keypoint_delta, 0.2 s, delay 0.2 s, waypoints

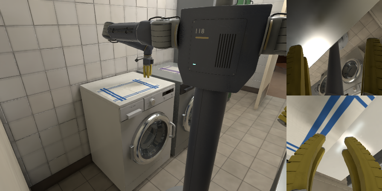R 32 410 1363, 0 100 0, 30 0 95, 37. L 287 148 205, 0 100 0, -100 0 -5, 110. Camera 1319, 0 40 92, 100 1 0

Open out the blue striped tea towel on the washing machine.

R509510504486501512512501489 L500500500
